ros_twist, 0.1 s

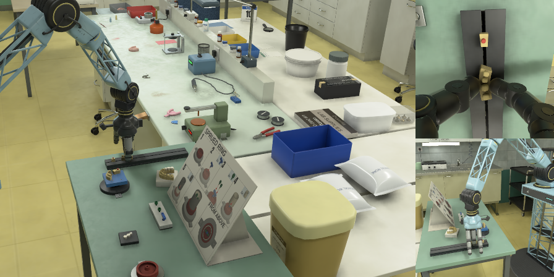R 717 62 896, -1 0 -100, 38 93 0, 10, tips 0 -18 176, 30 113 166, 0 16 178, -30 112 167. Camera -193 -1585 1974, 55 69 -47, 79 -61 3

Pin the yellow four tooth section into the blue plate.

twist: {linear: {x: 0.000, y: 0.000, z: 0.030}, angular: {x: 0.00, y: 0.00, z: 0.00}}
gripper: {position: 0.000}
thumb: {thumb_x: 0.000, thumb_y: 0.000, thumb_z: 0.000}
index: {index_x: 0.000, index_y: -0.033, index_z: 0.023}
middle: {middle_x: 0.000, middle_y: 0.000, middle_z: 0.000}
ring: {ring_x: 0.000, ring_y: -0.007, ring_z: 0.012}
